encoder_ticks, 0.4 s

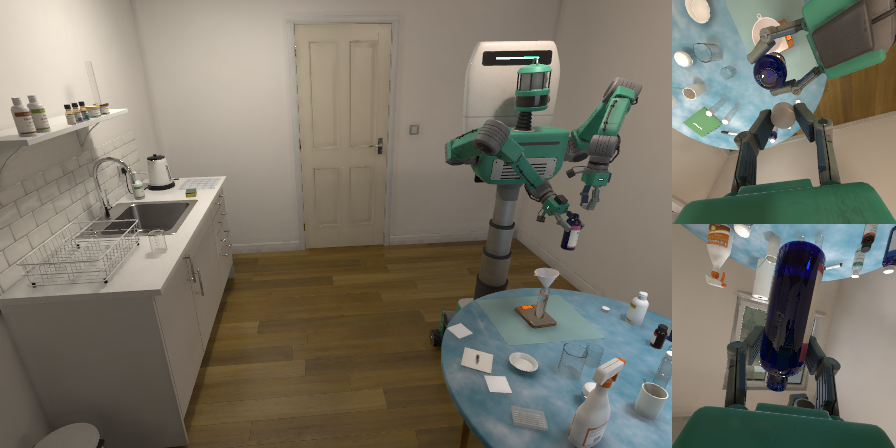R joints 115 5 53 123 27 77 -50, 510 -1 416, 88 20 -42, -23 97 0, 46. L joints 142 -4 36 89 -22 -58 129, 497 39 494, 0 0 -100, -100 9 -1, 27. Torso joints 491. Base. Camera 1752 -969 1010, -91 6 -40, 7 100 -1
3356,2107,2651,3445,2358,2921,1474,46,3664,1998,2461,3058,1800,1383,3511,27,491,0,0,2048

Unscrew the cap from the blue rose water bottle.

3356,2107,2651,3445,2358,2922,1474,37,3641,2124,2516,3131,1659,1362,3149,0,492,0,0,2048
